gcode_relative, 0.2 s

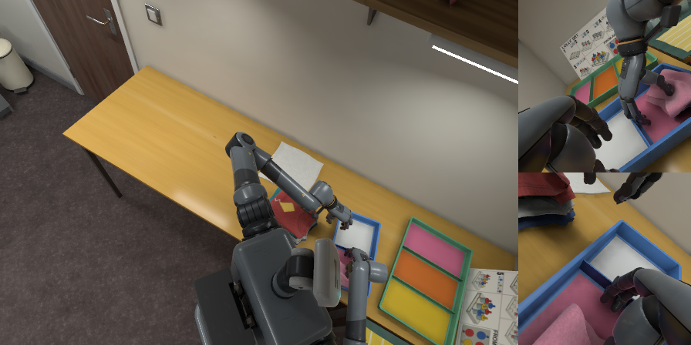R 475 4 851, -17 -8 -98, 62 77 -17, 70, tips 17 3 123, 27 90 125, 6 89 124, -16 90 121. L 467 163 957, 10 -9 -99, -72 68 -14, 37, tips 17 -20 123, 26 -73 124, 6 -73 124, -15 -73 121. Base. Camera -136 -54 2115, 29 42 -86, 91 -40 11

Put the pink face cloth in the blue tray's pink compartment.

T1 G91 G1 X-2.7 Y-0.6 Z0.3 A-0.4 B0.4 C2.4 S60.9
T1 M100 (thumb) 0.0 6.6 0.4
T1 M100 (index) -0.2 -3.3 0.0
T1 M100 (middle) 0.0 -3.5 0.0
T1 M100 (ring) 1.2 -6.1 0.0
T2 G91 G1 X0.0 Y0.0 Z0.0 A0.0 B0.0 C0.0 S36.6
